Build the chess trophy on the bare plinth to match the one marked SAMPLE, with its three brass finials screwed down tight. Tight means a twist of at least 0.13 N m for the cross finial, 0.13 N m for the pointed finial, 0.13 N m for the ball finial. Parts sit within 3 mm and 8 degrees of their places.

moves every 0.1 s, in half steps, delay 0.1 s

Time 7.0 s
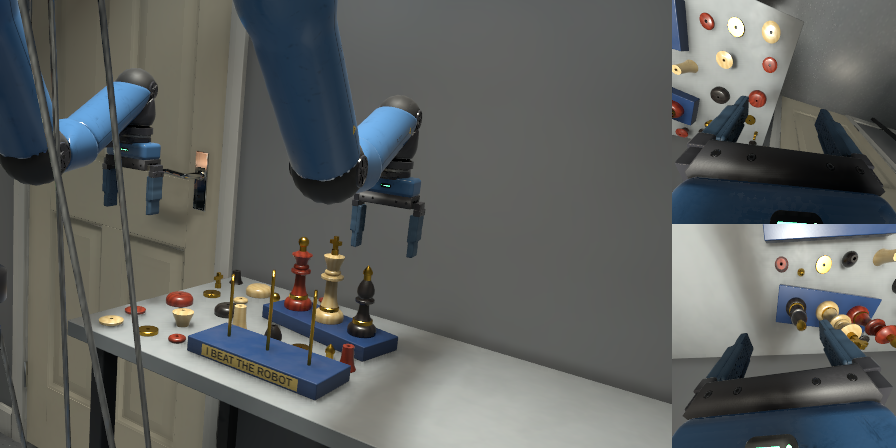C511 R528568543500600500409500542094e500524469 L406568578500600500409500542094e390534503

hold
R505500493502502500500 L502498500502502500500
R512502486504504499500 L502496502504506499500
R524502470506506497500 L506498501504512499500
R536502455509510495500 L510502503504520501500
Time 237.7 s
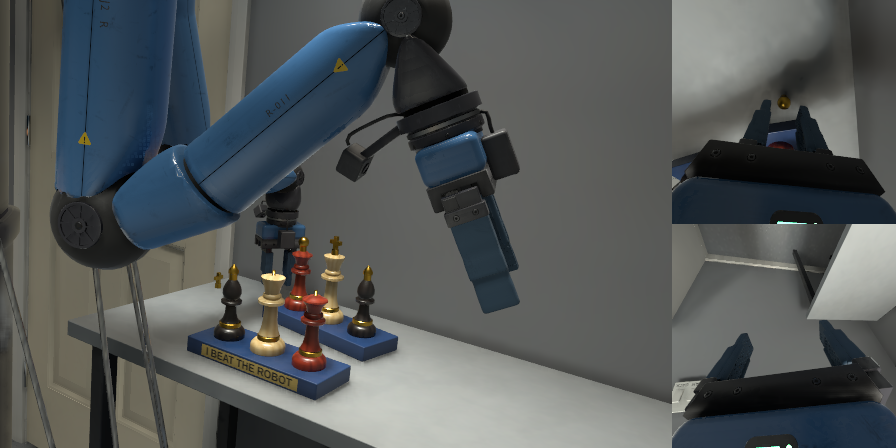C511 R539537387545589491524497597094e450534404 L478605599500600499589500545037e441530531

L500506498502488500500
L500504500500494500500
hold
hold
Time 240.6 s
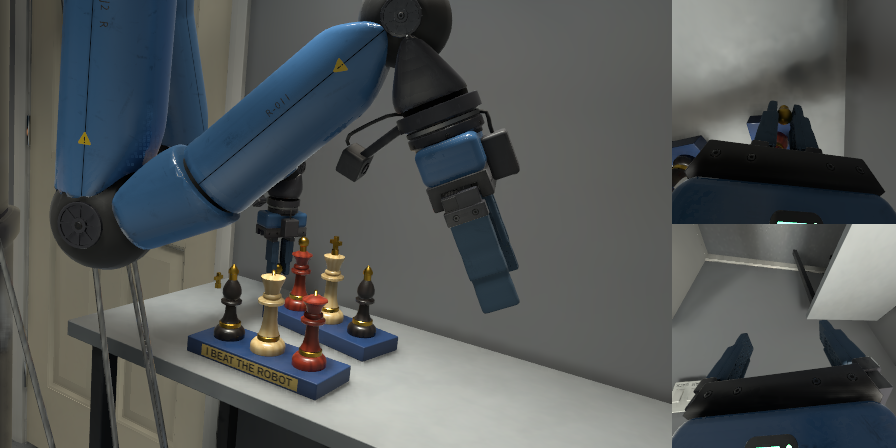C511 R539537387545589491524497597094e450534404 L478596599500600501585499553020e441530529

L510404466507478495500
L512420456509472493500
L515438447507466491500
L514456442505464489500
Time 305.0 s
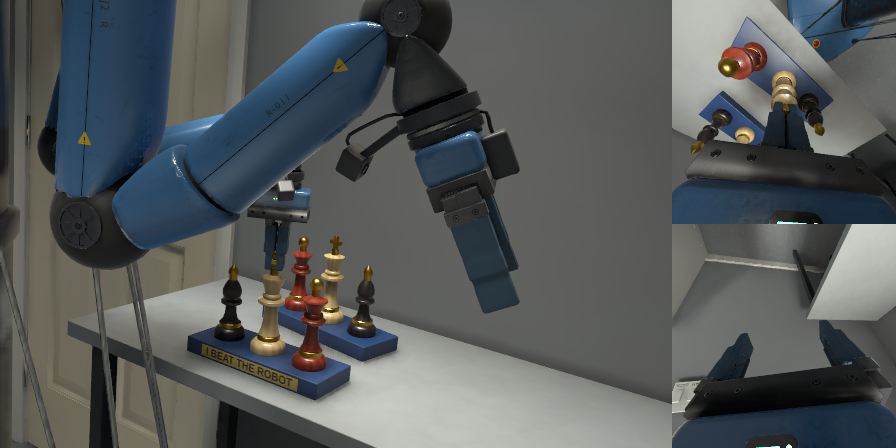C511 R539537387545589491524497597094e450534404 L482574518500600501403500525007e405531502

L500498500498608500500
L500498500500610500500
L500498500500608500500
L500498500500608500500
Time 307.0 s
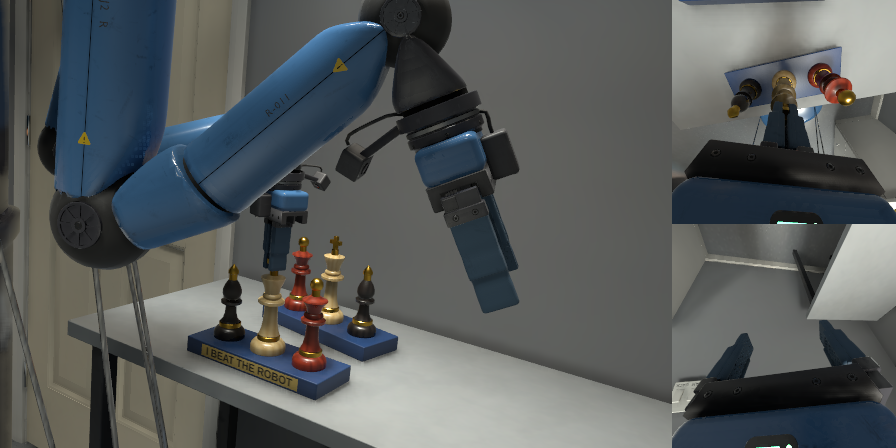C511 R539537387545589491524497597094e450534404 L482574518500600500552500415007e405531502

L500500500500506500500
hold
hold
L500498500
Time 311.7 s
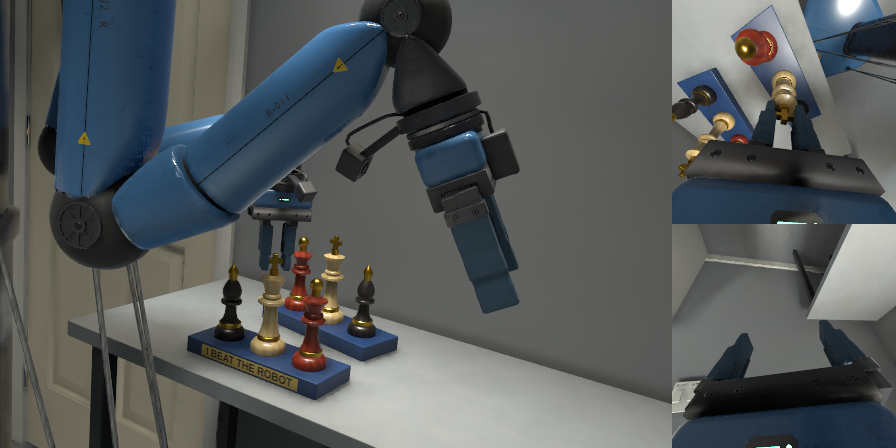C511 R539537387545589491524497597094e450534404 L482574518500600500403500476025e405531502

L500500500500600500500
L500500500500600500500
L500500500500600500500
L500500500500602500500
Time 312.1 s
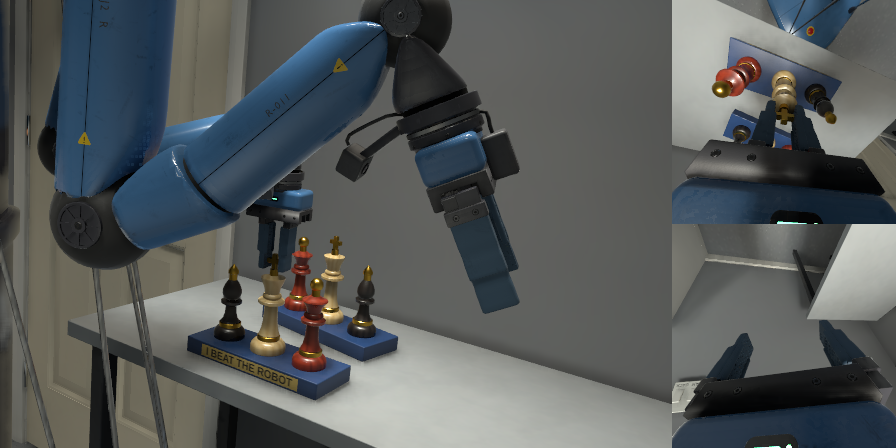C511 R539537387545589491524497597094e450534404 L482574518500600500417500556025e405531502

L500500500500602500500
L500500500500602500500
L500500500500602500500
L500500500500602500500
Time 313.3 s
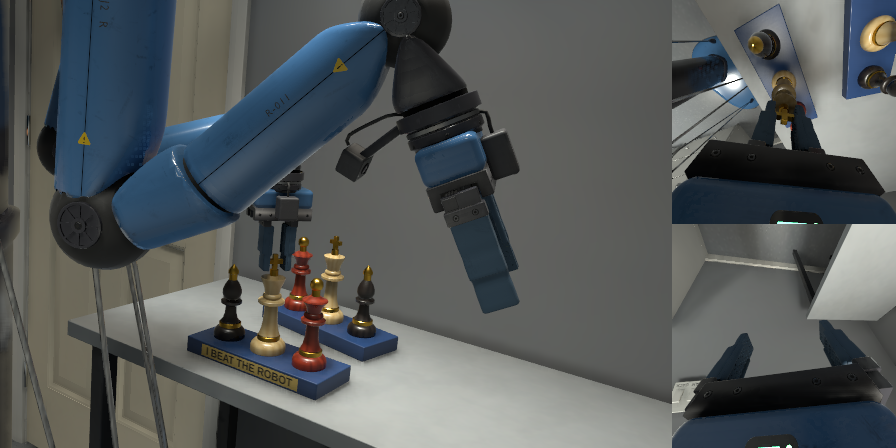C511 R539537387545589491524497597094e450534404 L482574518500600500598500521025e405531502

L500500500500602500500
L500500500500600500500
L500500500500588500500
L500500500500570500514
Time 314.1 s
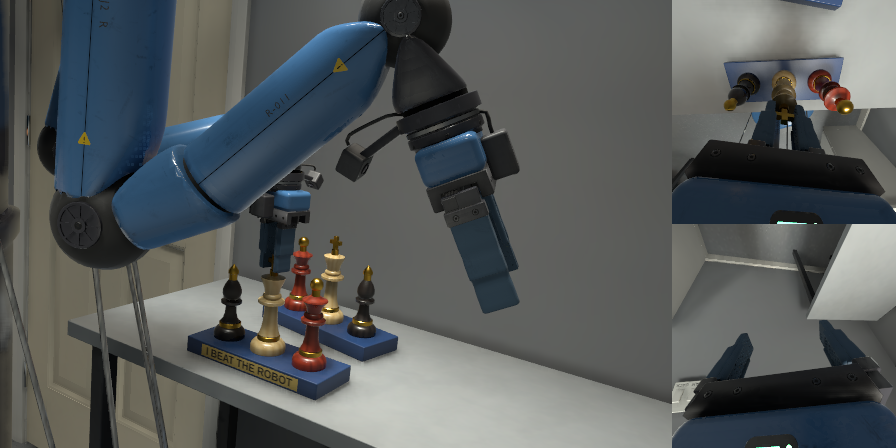C511 R539537387545589491524497597094e450534404 L482574518500600500569500427031e405531502

hold
hold
hold
L500500500500476500500
L500502500500448500500
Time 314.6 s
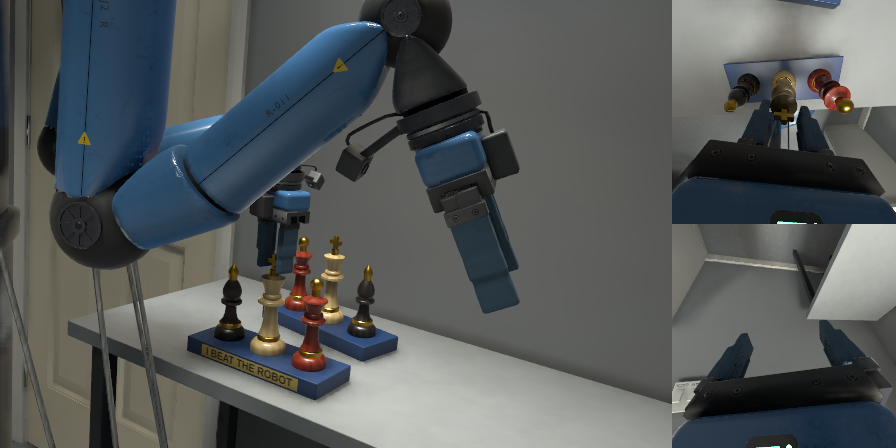C511 R539537387545589491524497597094e450534404 L482574518500600500574500432039e405531502

L500502500500430500500
L500502500500418500500
L500502500500414500500
L500504500500412500500
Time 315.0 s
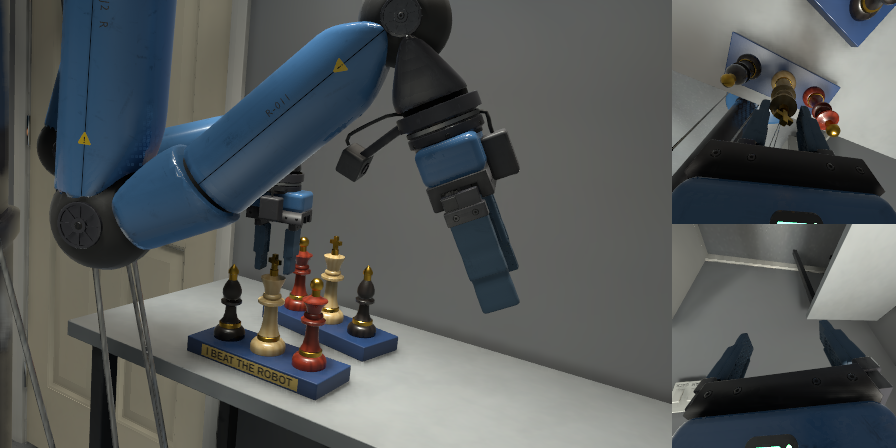C511 R539537387545589491524497597094e450534404 L482575518500600500599500485039e405531502

L500504500500412500500
L500502500500412502500
L500502500500412500500
L500502500500412500500
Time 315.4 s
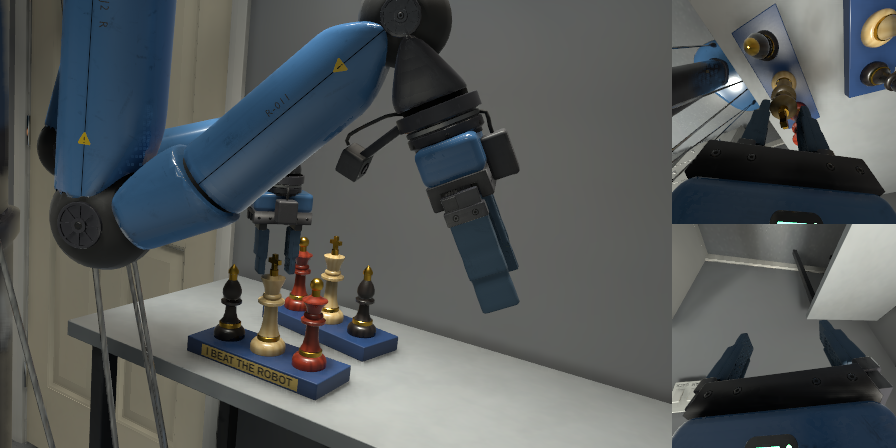C511 R539537387545589491524497597094e450534404 L482575518500600500590500543039e405531502

L498502500500412500500
L500502500500412500500
L500504500500412500500
L500504500500412500500
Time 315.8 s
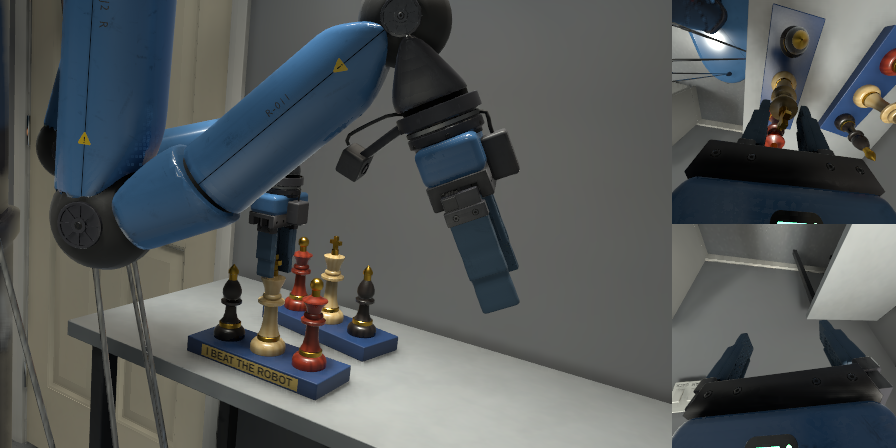C511 R539537387545589491524497597094e450534404 L482576518500600500536500593039e405531502

L500502500500412500500
L500502500500412500500
L500504500500412500500
L500504500500414500500
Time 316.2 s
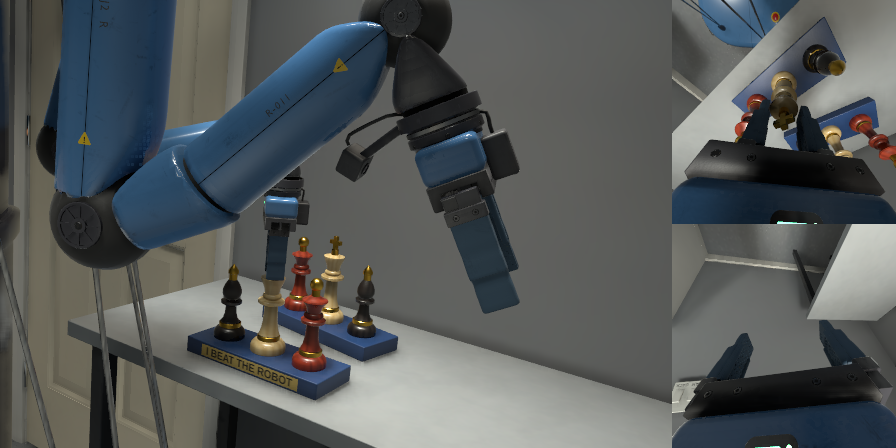C511 R539537387545589491524497597094e450534404 L482577518500600500470500595039e405531502

L500502500500424500500
L500500500500440500500
L500500500500466500500
hold
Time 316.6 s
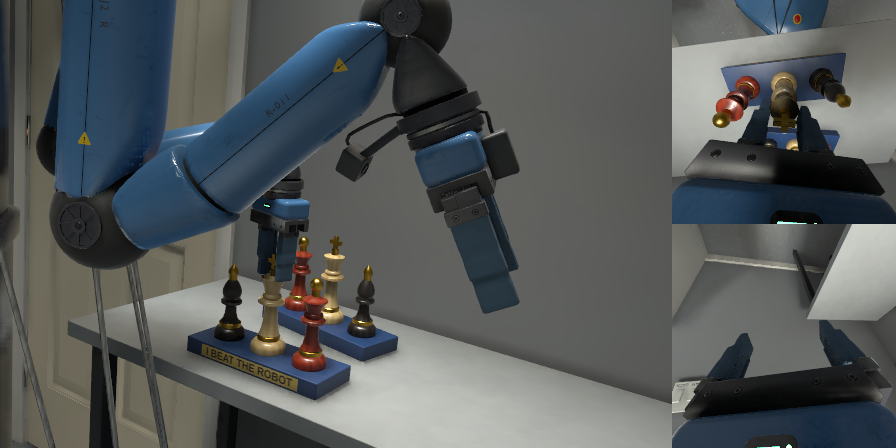C511 R539537387545589491524497597094e450534404 L482577518500600500432500573039e405531502

hold
L498500500500500500461
hold
L500500500
hold
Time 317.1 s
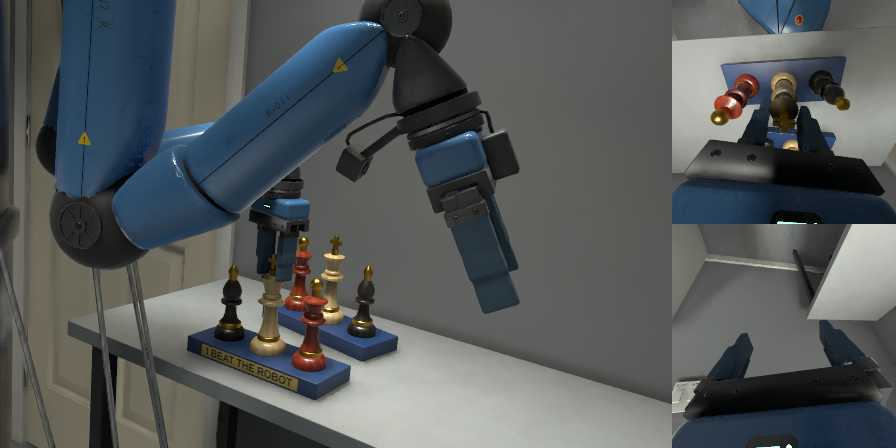C511 R539537387545589491524497597094e450534404 L482577518500600500431500573028e405531502

hold
hold
L500504500500506500500
L500504500500528500500
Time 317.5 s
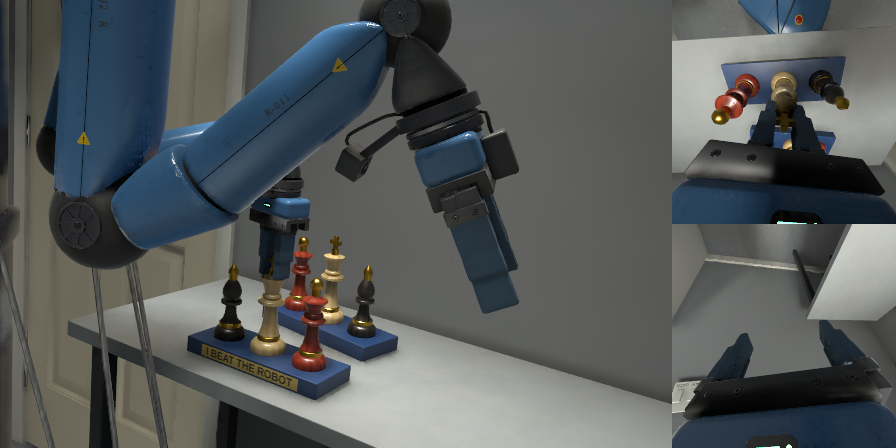C511 R539537387545589491524497597094e450534404 L482577518500600500432500573025e405531502

L500504500498554500500
L500504500498578500500
L500504500500594500500
L500504500500600500500
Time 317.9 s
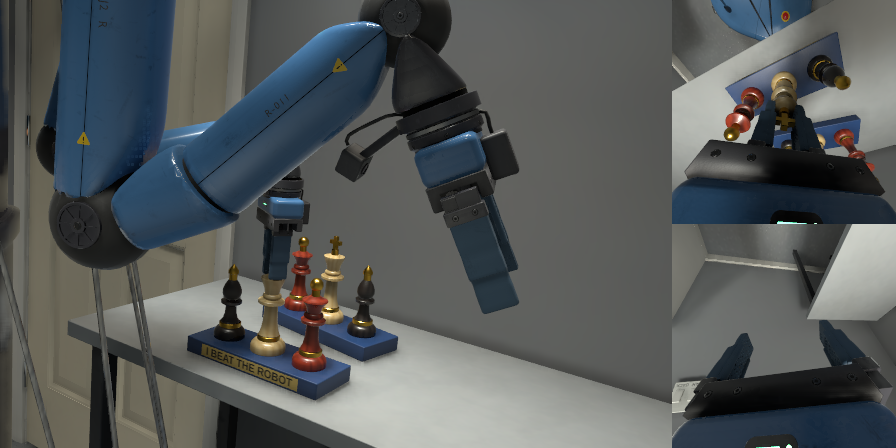C511 R539537387545589492524497597094e450534404 L482577518500600500471500596025e405531502

L500504500500600500500
L500504500500600500500
L500504500500602500500
L500504500500602500500
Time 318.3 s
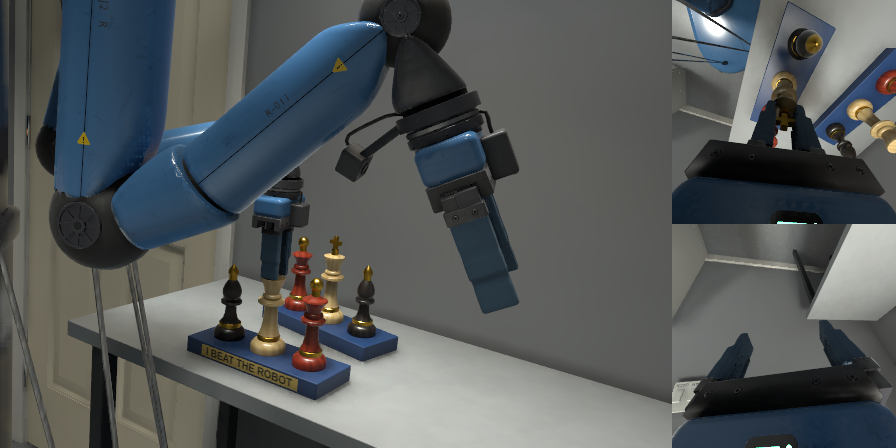C511 R539537387545589492524497597094e450534404 L482577518500600500544500590025e405531501

L500504500500602500500
L500504502500602500500
L500504502500602500500
L500504502502600500500
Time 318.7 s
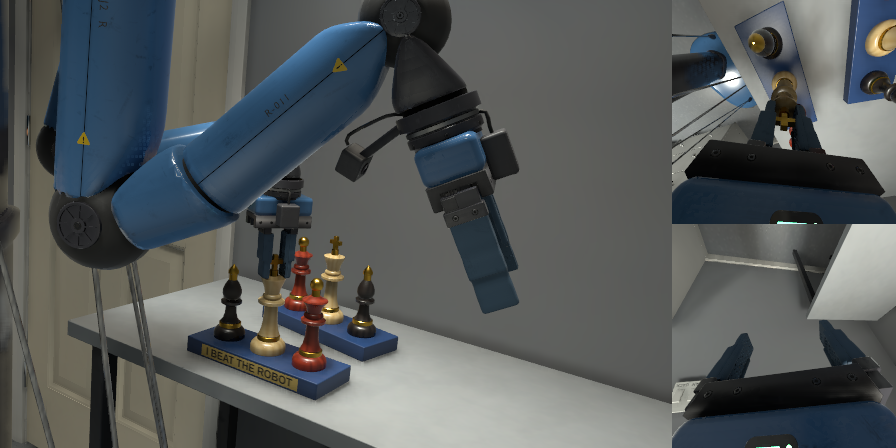C511 R539537387545589492524497597094e450534404 L482577518500600500597500525026e405531501

L500504502500600500500
L500504502500602500500
L500504502500600500500
L500504502500586500500
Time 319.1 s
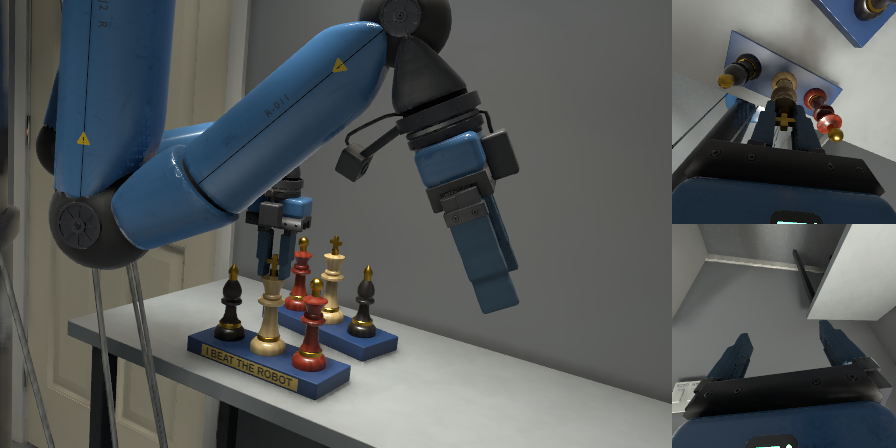C511 R539537387545589492524497597094e450534404 L482577518500600500588500453026e405531502

L500504500500568500500
L500504500500540500500
hold
L500504500500504500500
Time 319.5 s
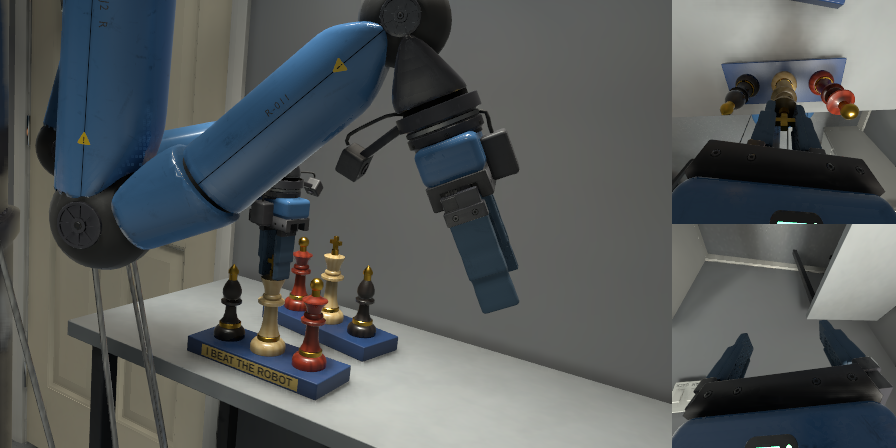C511 R539537387545589491524497597094e450534404 L482577518500600500569500428026e405531502

hold
L500504500500502500513
hold
hold
hold
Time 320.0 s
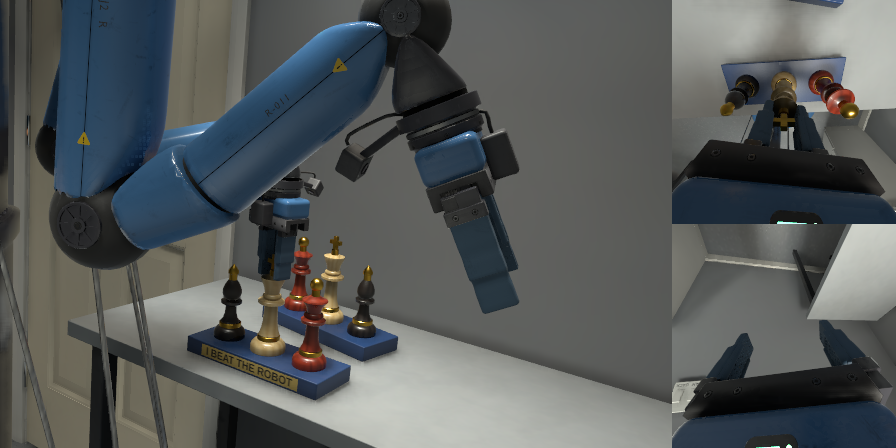C511 R539537387545589491524497597094e450534404 L482577518500600500569500427038e405531502

L500498500
L500490500
L500478500
L500462500
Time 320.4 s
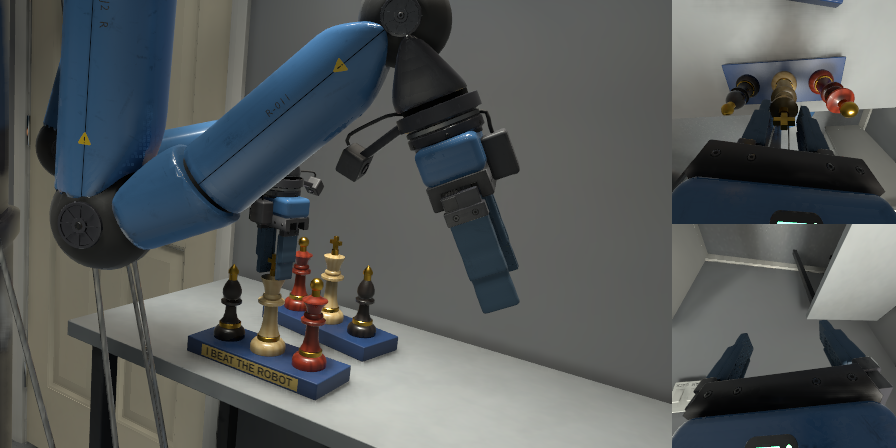C511 R539537387545589491524497597094e450534404 L482575518500600500568500427039e405531502

L502452500
L506456501500500498500
L513462504501500496500
L529464508502500488500
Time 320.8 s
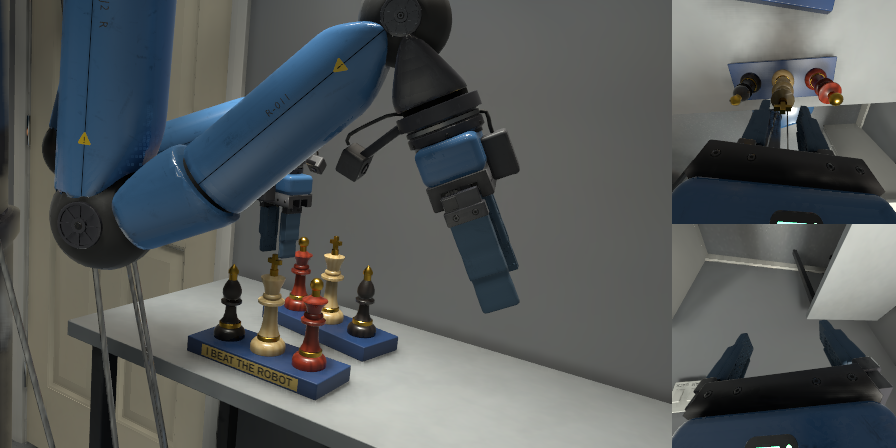C511 R539537387545589491524497597094e450534404 L483567518501600500568499427039e407531502

L548462510503502479540
L556464512505500475540
L558468512507500475540
L550478509505500479540
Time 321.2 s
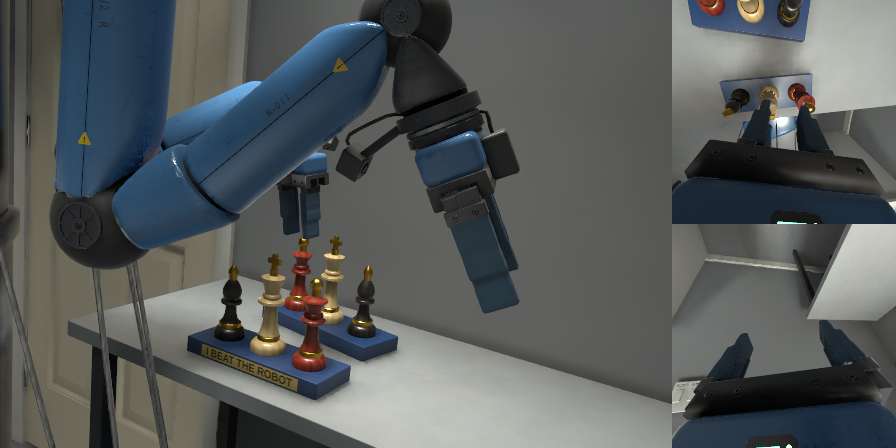C511 R539537387545589491524497597094e450534404 L493559521517599503567491427041e411532503

L540484509504500483540
L525492507502498488532
L515498504501498492500
hold
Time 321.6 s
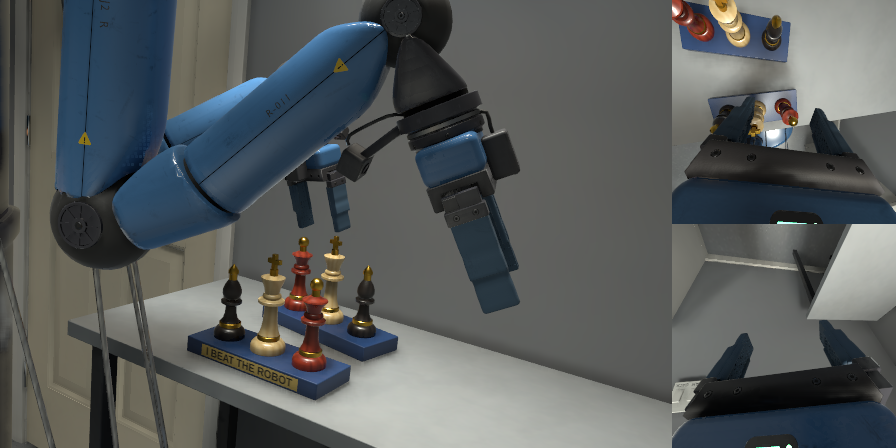C511 R539537387545589491524497597094e450534404 L501556522528596506567485427079e414533503

hold
hold
hold
hold
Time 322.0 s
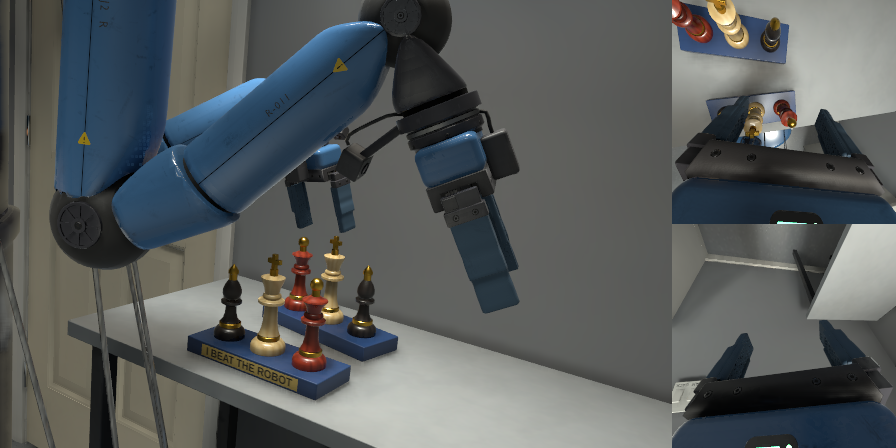C511 R539537387545589491524497597094e450534404 L501556523529596506567485427094e413533503

hold
hold
hold
hold
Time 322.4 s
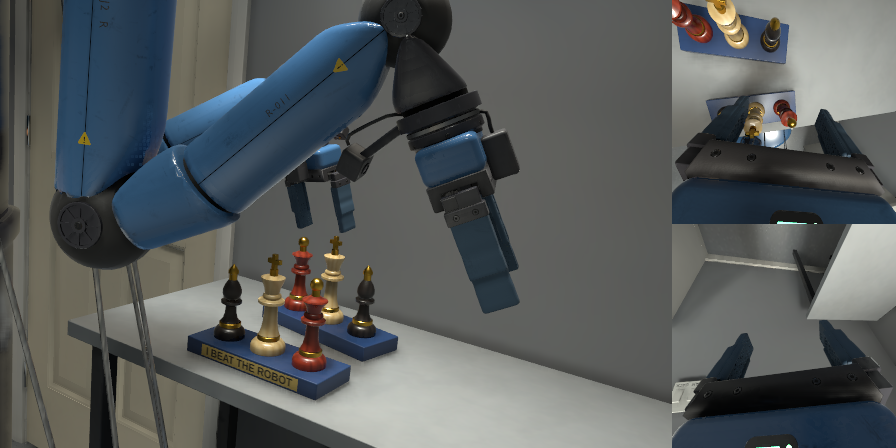C511 R539537387545589491524497597094e450534404 L501556523529596506567485427094e413533503

hold
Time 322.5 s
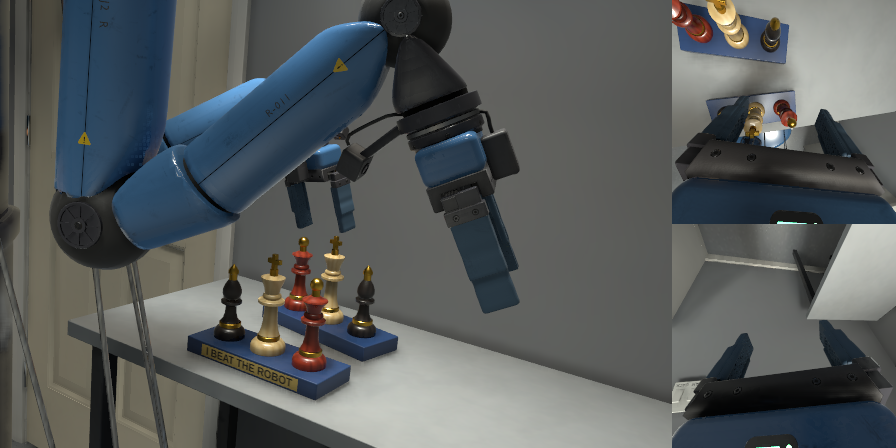C511 R539537387545589491524497597094e450534404 L501556523529596506567485427094e413533503

hold
hold
hold
L500500500
done
